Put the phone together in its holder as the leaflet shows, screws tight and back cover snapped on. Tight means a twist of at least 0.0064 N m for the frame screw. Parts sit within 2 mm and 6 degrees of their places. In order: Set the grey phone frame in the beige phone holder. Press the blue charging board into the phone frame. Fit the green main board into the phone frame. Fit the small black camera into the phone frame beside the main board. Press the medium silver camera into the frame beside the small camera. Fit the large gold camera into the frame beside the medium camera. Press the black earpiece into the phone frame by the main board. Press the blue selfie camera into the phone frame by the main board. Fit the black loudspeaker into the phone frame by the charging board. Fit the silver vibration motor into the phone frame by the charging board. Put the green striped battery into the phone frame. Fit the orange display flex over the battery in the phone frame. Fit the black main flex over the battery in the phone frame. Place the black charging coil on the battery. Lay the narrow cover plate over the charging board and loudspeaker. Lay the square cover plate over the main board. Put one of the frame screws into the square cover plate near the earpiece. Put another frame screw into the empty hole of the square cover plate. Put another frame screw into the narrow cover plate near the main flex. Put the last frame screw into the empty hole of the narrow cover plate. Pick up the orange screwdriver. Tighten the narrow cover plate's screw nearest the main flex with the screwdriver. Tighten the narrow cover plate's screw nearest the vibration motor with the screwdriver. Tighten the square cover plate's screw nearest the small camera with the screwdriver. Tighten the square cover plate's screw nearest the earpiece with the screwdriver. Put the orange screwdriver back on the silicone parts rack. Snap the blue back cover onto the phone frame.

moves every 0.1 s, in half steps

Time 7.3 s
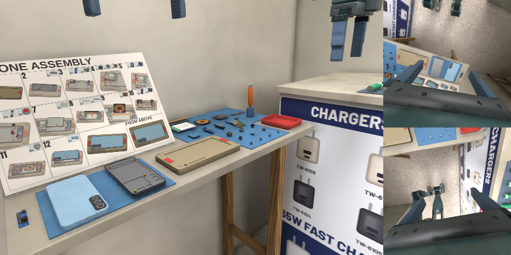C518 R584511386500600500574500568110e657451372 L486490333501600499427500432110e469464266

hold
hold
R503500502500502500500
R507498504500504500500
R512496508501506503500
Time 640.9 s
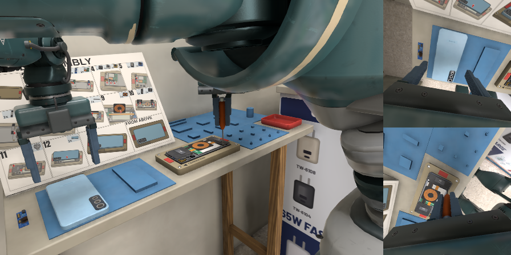C518 R517549401500600500597500478015e576499450 L440552354498600501579500561092e437490279

R500502500500522500500
R500504500500522500500
R501502498502522501500
R501502498502520501500
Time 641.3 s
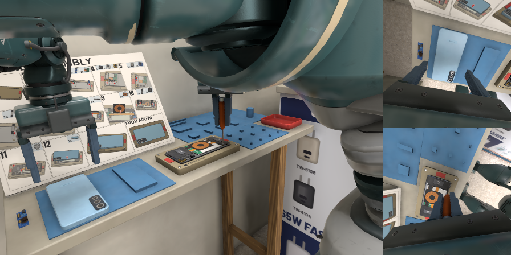C518 R517549401500600501593500462015e576499450 L440552354498600501579500561092e437490279

R500504500499520502500
R499504502497522500500
R500502500500522500500
R500502500500522500500
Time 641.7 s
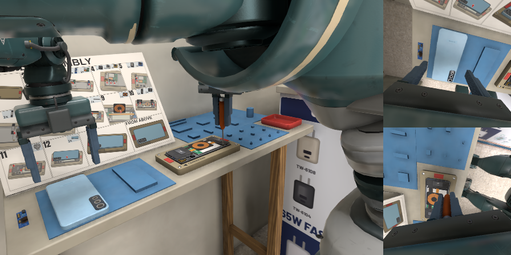C518 R517549401500600500586500448015e576500450 L440552355498600501579501561092e437490279

R500502500500522500500
R500502500500522500500
R500504500500522500500
R500502500500522500500
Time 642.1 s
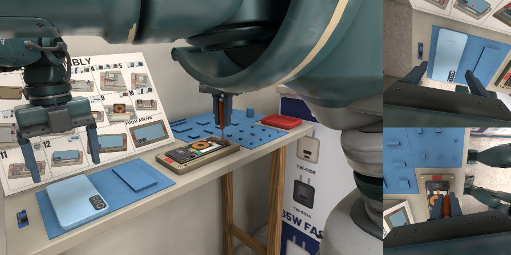C518 R517549402500600501576500435015e576500450 L440552354498600501579500561092e437490279

R500502500500522500500
R500502500500520500500
R500502500500520500500
R500502500500522500500
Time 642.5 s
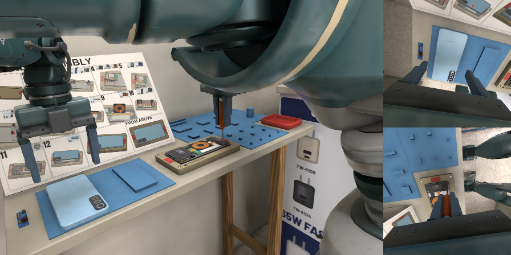C518 R517549402500600500565500424015e576500450 L440552354498600501579500561092e437490279

R500502500500522500500
R500502500500522500500
R500502500500522500500
R500502500500522500500
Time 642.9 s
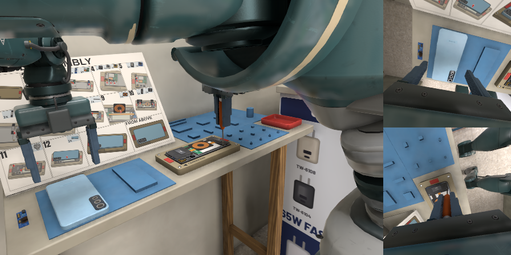C518 R517549402500600500552500414015e576501449 L440552355498600501579500561092e437490279

R499504502500522500500
R499504502500522500500
R500502500502520501500
R500502500502520501500
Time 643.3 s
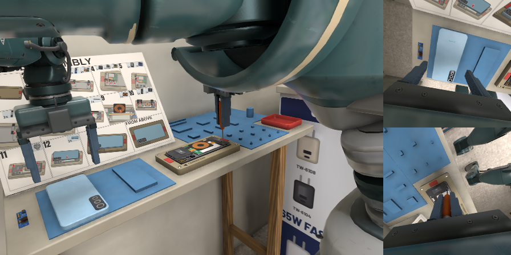C518 R517549402500600500538500407015e576501449 L440552354498600501579500561092e437490279

R500502500500522500500
R500504500500522500500
R499504502500522500500
R499502502500522500500
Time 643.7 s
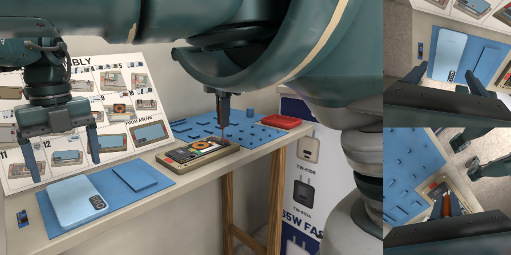C518 R517549402500600500522500403015e576502449 L440552354498600501579500561092e437490279

R499502502500522500500
R500502500502522501500
R500502500502522501500
R499502502500522500500
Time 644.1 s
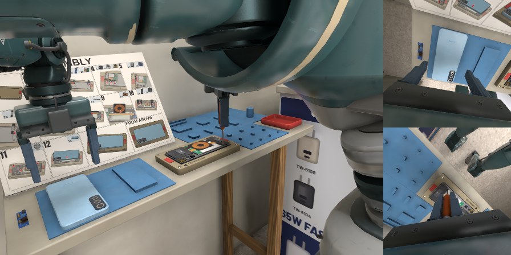C518 R517549402500600500506500400015e576503449 L440552354498600501579500561092e437490279

R499502502500516500500
hold
hold
hold
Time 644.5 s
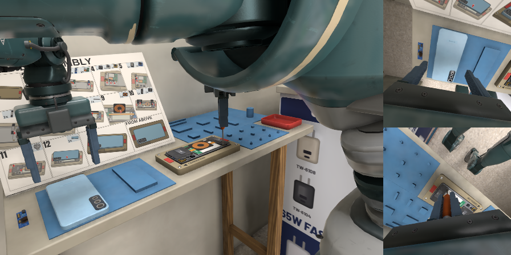C518 R517549402500600500499500400015e576503449 L440552354498600501579500561092e437490279

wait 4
R500502500
hold
R500502500500506500500
R500502500500514500500
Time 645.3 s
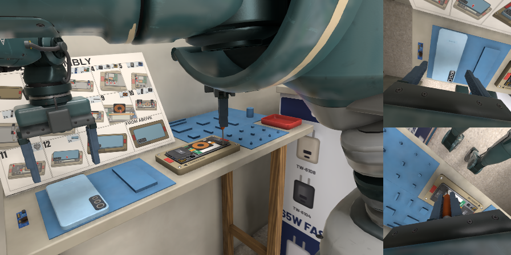C518 R518549402500600500496500400015e576503449 L440552355498600501579500561092e437490279

R500504500500518500500
R500502500500520500500
R500502500500522500500
R500502500500522500500
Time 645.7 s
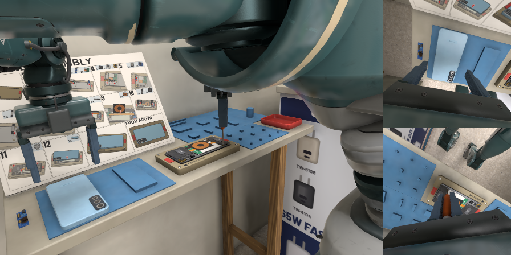C518 R518549403500600500481500402015e576503449 L440552355498600501579500561092e437490279

R500502500500522500500
R500504500500522500500
R500504500500520500500
R500502500500520500500
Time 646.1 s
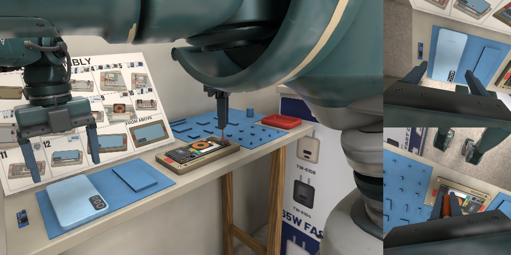C518 R518549403500600500466500406015e576504449 L440552354498600501579500561092e437490279

R500502500500522500500
R500502500500522500500
R498502499501522498500
R498502499501522498500
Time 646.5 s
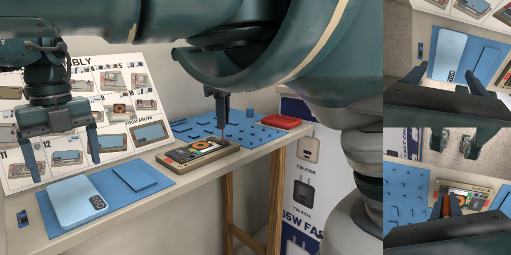C518 R518549403501600500451501413015e576505449 L440552355498600501579501561092e437490279

R500502500500522500500
R502502501499520502500
R502502501499520502500
R500502500500522500500
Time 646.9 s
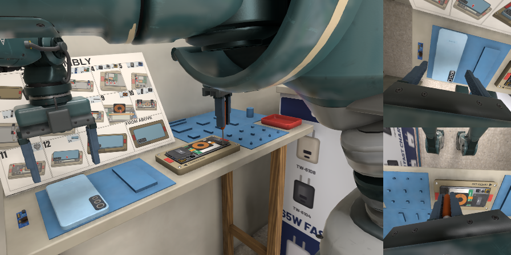C518 R518549403500600500438500421015e576505449 L440552355498600501579500561092e437490279

R500502500501522498500
R500504500501522498500
R500502500500522500500
R500502500500522500500
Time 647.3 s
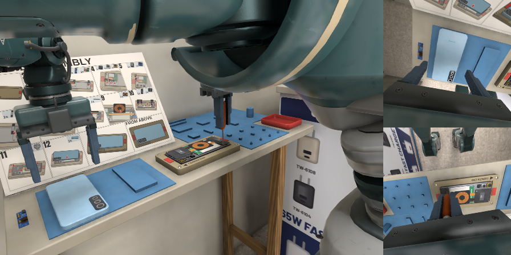C518 R518549403500600500426501432015e576506448 L440552355498600501579500561092e437490279

R500504500500522500500
R500504500500520500500
R499502502498520499500
R499502502498522499500
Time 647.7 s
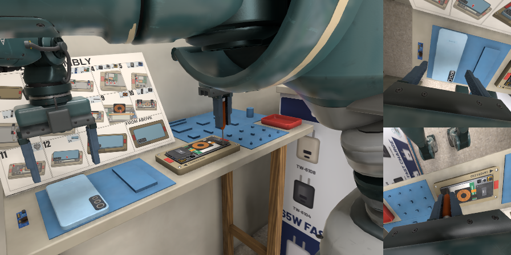C518 R518549403501600500417501445015e576506448 L440552355498600501579500561092e437490279

R500502500500522500500
R501502498502522501500
R500502500500522500500
R500502500500522500500
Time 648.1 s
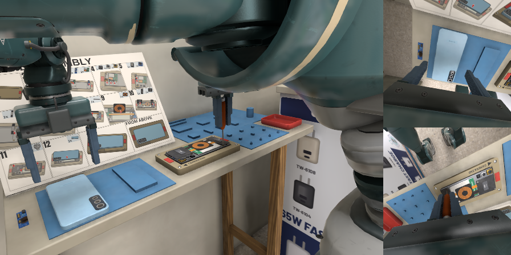C518 R519549402500600500409500459015e576507448 L440552355498600501579500561092e437490279

R500502500500520500500
R500502500500520500500
R499502502498522499500
R500502500500522500500
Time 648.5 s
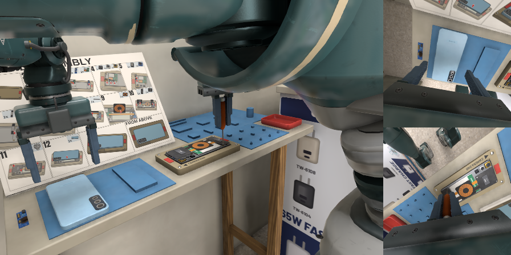C518 R519549402501600499404500474015e576508448 L440552354498600501579500561092e437490279

R502502501500522500500
R502504501500520500500
R502502501500520500500
R500502500501522498500
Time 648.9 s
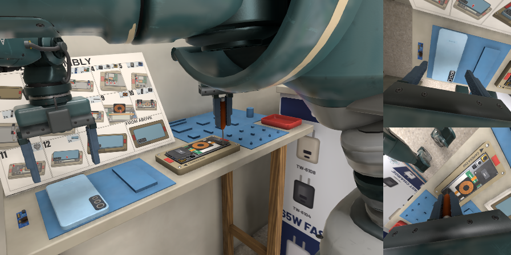C518 R519549402500600500401500489015e576508448 L440552354498600501579500561092e437490279

R500504500501522498500
R502504501500522500500
R500502500500522500500
R500502503498522499500
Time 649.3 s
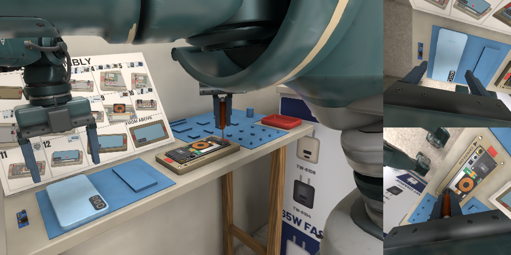C518 R519549402500600500400500505015e576509447 L440552355498600501579500561092e437490279

R499502502500520497500
R500502500501520498500
R502502501500522500500
R500502500500522500500
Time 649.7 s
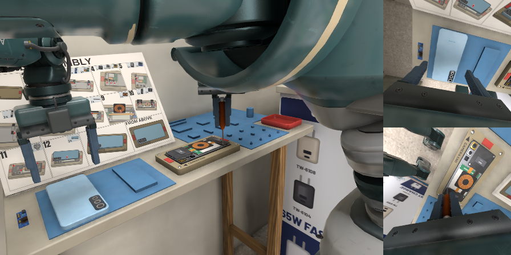C518 R519549402500600500402500519015e576510447 L440552354499600501579500561092e437490279

R502502501500522500500
R500504500501520498500
R502502501500520500500
R502502501500522500500
